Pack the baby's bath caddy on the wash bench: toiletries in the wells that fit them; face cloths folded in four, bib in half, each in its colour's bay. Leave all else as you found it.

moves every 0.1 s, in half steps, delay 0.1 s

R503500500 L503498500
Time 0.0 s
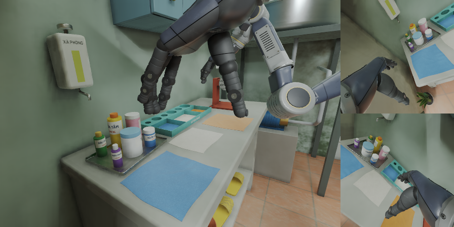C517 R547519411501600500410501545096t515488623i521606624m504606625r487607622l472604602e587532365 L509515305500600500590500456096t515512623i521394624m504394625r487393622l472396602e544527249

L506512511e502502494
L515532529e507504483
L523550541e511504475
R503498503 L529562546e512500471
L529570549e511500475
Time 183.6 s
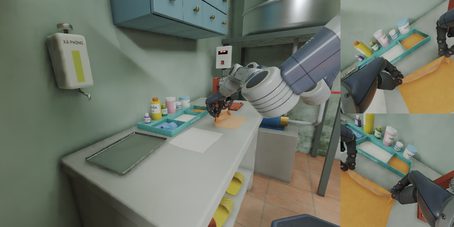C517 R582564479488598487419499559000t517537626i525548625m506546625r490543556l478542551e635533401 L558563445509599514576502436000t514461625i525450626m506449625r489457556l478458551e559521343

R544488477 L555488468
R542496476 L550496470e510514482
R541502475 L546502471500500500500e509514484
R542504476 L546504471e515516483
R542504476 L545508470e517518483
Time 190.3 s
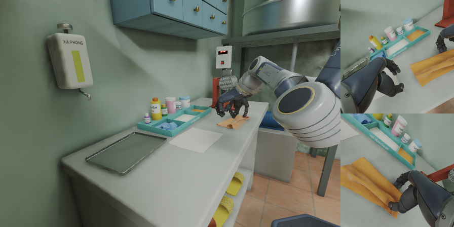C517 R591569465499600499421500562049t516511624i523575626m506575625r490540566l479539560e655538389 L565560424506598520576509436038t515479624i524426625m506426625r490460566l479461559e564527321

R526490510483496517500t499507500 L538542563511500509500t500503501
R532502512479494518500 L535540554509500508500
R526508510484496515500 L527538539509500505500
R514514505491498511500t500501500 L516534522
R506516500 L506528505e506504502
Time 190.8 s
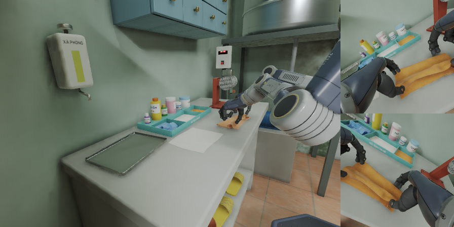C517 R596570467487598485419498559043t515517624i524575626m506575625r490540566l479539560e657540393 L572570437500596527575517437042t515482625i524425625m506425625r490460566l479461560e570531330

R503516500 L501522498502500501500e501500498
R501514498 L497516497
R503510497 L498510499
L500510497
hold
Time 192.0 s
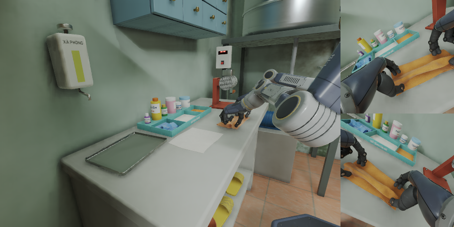C517 R597573467486598484419498559032t515522624i524569626m506570625r490540566l479539560e658540393 L572574437500596527575518437031t516476624i524431625m506429625r490460566l479461560e571532330

R505500494t500504500i500494500m500495500 L505506494i500505500m500504500
R505500494t500504500i500494500m500495500 L505506494t499498500i500505500m500504500
R504498495t499504500i500494500m500495500 L504506495t499498501i500505500m500504501
R505498497t499504500i500494500m500495500 L504506495i500505500m500504501
R505500497t500505500i500494500m500495500 L504506495t499498501i500505500m500505500
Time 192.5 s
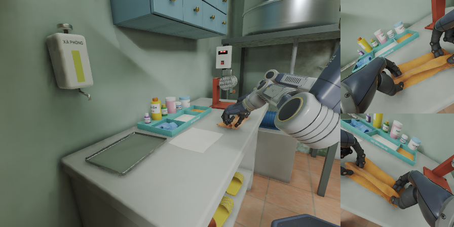C517 R598573466486598484419498559019t515528624i524561626m506562625r490540566l479539560e658540392 L573574436500596528575518437019t516471624i524438625m506435625r490460566l479461560e572533329

R505502497t500505500i500494500m500495500 Lt499497501i500505500m500506500
Rt500505500i500493500m500495500 L503506497t498497501i500506500m500506500
R503500497t500505500i500493499m500495500 L504506495t498496500i500506500m500505500
R503498497t500505500i500493498m500495500 Lt498496500i500506500m500506500
Rt500505500m500494500 L500506497t499496500i500506499m500506499
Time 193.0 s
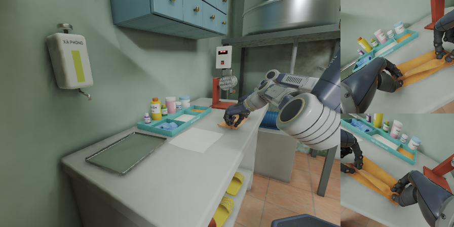C517 R599574465486598484419498559003t515535625i524551626m506554626r490540566l479539560e658539390 L574575436500596528575518437004t516464624i524446626m506443626r490460566l479461560e572533328

Rt500506500m500494500 Lt499497500i500506498m500506499
R501500498t500507499m500495499 Lt499496500m500505500
Rt500509499 Li499504499m500505500
Rt501509497m499495497 Lt499496499m500502499
Rt501516494i497495498m499491495r500500498l500500498 Lt500487495i497507497m499506496r500500498l500500498
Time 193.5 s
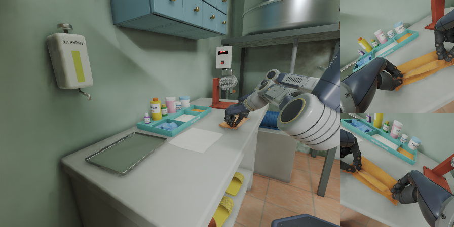C517 R599574465486598484419498559000t515538626i525549625m507551627r490540566l479539560e658539390 L574574436500596528575519437000t516462625i525450626m506449626r490460566l479461560e572533328

Rt502523491i496491497m498487493r500500497l501500497 Lt501479492i496511496m499510495r500500497l501500497
Rt502525490i496490496m498487493r500500497 Lt502477491i495512495m499512494r500500497
Rr500500497l501501497 Lr500500497l501499497
Rt502525490r500500497 Lr500500497
Rr500500497l500500498 Lr500500497l500500498
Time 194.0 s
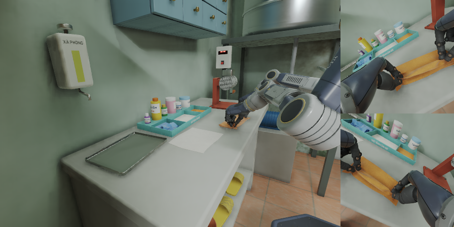C517 R599574465486598484419498559000t515538625i523548625m508550627r490540562l479540556e658539390 L574575435500596528575519437000t516460625i523450626m509449626r490460562l479460556e573533328

Rr500500497l500500498 Lr500500497l500500498
Rl500500498 Ll500500498
R501496498r500501497l500501498 L501502498498500499500r500499497l500499498
R499482502502500501500l500501498 L500484500495500496500t502478491m497511495l500499498
R495468503503500503500t502524490 L497464503491500492500
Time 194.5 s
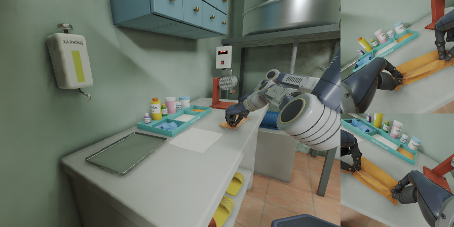C517 R599573465486598485419498559000t515538625i523548625m508550627r490541558l479541552e658539390 L574574435500596527575517437000t516460625i523450626m508449626r490459558l479460553e572533329

R492456506502500504500t502524491r499501499l500501499 L496446505491500489500r499499499l500499499e468478528
R492452506503500505500 L499442504491500489500t502478491e468474530
R497470503r500501499 L502464504494500492500r500499499
Rr500502499 L503488500r500498499
R501498498 Lt502479492m497510495
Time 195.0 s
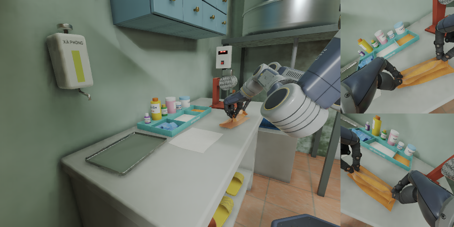C517 R597563467483598487419494559000t515538625i523548625m508550627r490542556l478542551e658540393 L574563437508598520576507436000t516461625i523450625m509450626r490458556l478459551e566528335

hold
hold
hold
hold
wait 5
R485484511502500501500 L482484511500500503500
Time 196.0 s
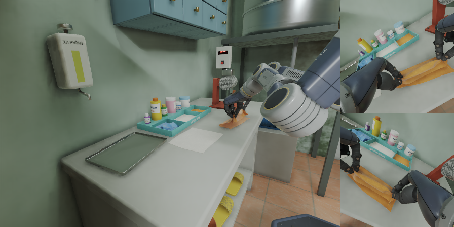C517 R597563467483598487419494559000t515538625i523548625m508550627r490543556l478542551e657540393 L574563436509598520577507436000t516461625i523450625m508450626r490457556l478459551e566529334

R466470523503500503500e455494524 L463472524502500504500
R456474536e426482523 L453474533503500503500
R445482542500500503500e418474527 L443482538
R440500544e427472529 L442498539
R443516541500500497500 L444514536498500499500
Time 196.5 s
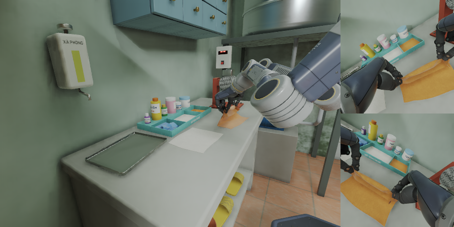C517 R585558475481597487419492559000t515538625i523548625m508550627r490543556l478542551e640535401 L561558445507597521576509436000t516461625i523451625m508450626r490457556l478459551e560522341

R450528533498500496500 L451528532497500495500
R458536527498502496500 L459536528497500495500e492482525
R467540522498502496500 L466538523495500496500
R476540521497500495500 L473538519497500495500
R481536518495500496500 L480536517498500496500
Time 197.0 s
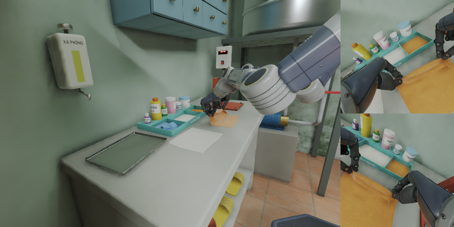C517 R573566483486598485419497559000t515538625i523548625m508550627r490543556l478542551e631531407 L550566452511598517577503436000t516461625i523450625m508450626r490457556l478459551e559518347

R487528512497502497500 L485530514497500497500
R493514505 L493516508
hold
L501498498
hold
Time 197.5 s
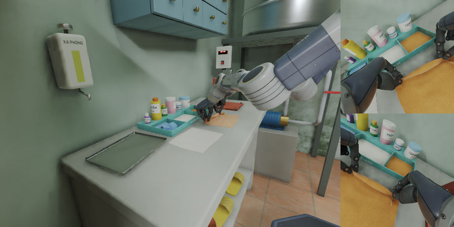C517 R570573487488598483420501559000t515538625i523548625m508550627r490543556l478542551e629529411 L546573456513598515576500436000t516461625i523450625m508450626r490457556l478459551e559518351

hold
R500500500
hold
hold
hold
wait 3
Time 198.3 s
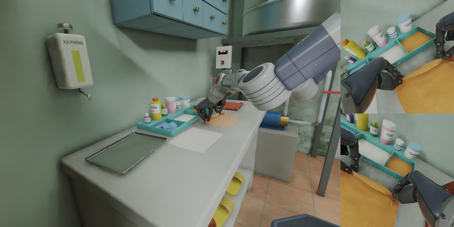C517 R570573487488598483420501559000t515538625i523548625m508550627r490543556l478542551e629529411 L546573456513598516577500436000t516461625i523450625m508450626r490457556l478459551e559518351

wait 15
R500498500t502521492i498494497m497491494 L499498502t501481492i498509496m497508495
R497496503t501506497i501508502m499503498r500498504l500499501 L497496503t500495497i501496500m498497498r500502504l501501502
R497494503t500488499i501519502m499519500r500496506l501498505 L497496503t500513500i501481501m499482500r500504505l501502506
R499494502t500480499i502526501m499520499r500498509l501498508 L497494500t500521500i501478501m500476500r500502508l501502507
R497488500t500479500i500521499m499521499 L497488500t500522500i500482499m500480500r500501506
R498480499t500489500i500512498m499511499 L501482498t500512500i499490499l500500503
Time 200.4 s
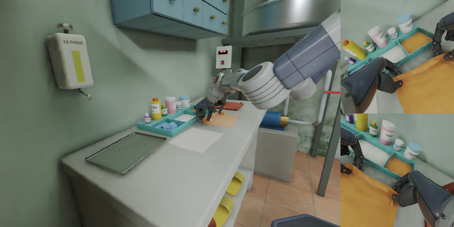C517 R569572487488598483420501559020t515529624i524564627m507565626r490540562l479540556e628528412 L545572456513598516577500436021t515470625i524435626m507434625r490460562l479461557e559517352

R505472494m500505500 L508474494t500504500r500500502
R512470486e495496490 L515470489l500500501
R527474478e505504483 L528474480
R538478475e516512479 L538480472m500501501e497506479
R529488483 L526488480
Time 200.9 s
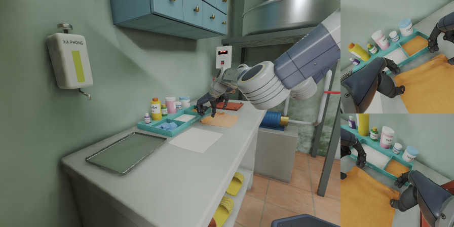C517 R573565484488598483420500560042t515518624i524576625m506576625r490541566l479540559e629529408 L550566453513598516577500436042t515482624i523425625m507424625r490460566l479461560e558518348

hold
hold
R500500500
R503500497501498498500t500502500 L504500498t500499500i500501500m500501500
R519506493503496500500t500501500i500499500m500499500 L522506487499496502500
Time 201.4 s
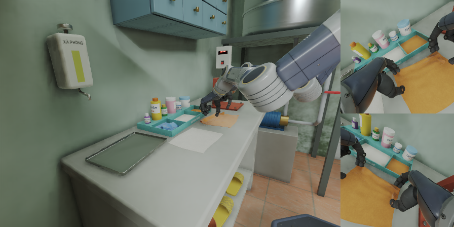C517 R575564483488598483420501559042t515518624i524576625m506576625r490541566l479540559e630530407 L551565452513598516577500436042t515482624i523425625m507425626r490460566l479461560e558518347

R537514488503492500500 L539516473500494503500
R549520484504490501500 L551522463499492504500
R550524483504490501500 L554522460499490504500e523528480
R536528486503494500500 L542524470499492504500
R521528492501496498500 L526528483499496502500
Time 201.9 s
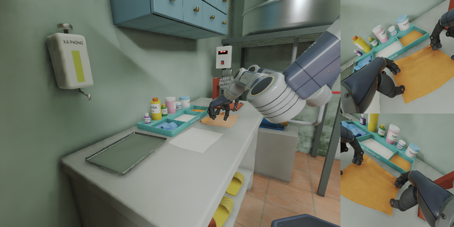C517 R586569479489598486415498553040t515519624i524575625m506575625r490541566l479540559e641536404 L563570444509598516581502441040t515481624i523426625m507426626r490460566l479461560e564525342

R511524496 L514526493
R504518498 L503520500
R501514498 L503514500
R501510498 L503510500
R503506497 Lm500499500
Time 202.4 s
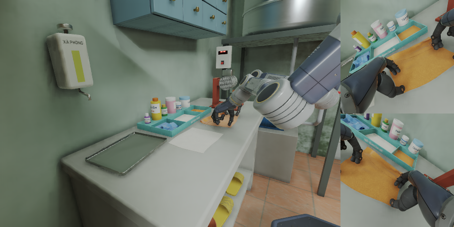C517 R588575479490598486415499552040t515519624i524575625m506574625r490541566l479540559e644538404 L565575443508598516582503442040t515481624i523426625m507426625r490460566l479461560e566527342

Rm500500501 L503510500
Lt499500500
hold
Rt500503500i500497500m500496500 L504510498t500496500i500504500m500503500
R505508497500500500500t500504500i500496500m500495500e501500496 L505508497i500505500m500504500
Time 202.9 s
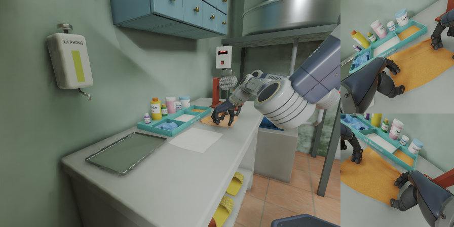C517 R588575479490599486415498552039t515520624i524574625m506574625r490541566l479540559e644538404 L565575443509598516581502442039t515481624i523427625m507426625r490460566l479461560e566527342

R508508494t500504500i500496500 L508508494t500496500i500505500
R509508492500500500500t500504500i500496500m500496500 L509508492t500496500i500505500m500504500
R511508494t500503500i500496500m500496500 L511508491499498502500i500505500m500504501
R511508494500500503500t500503500i500496500 L511506491t500497501i500505500
R511506494t500502501i500496501m500496501 L511506494500500500500t499498501i500505500m500504501
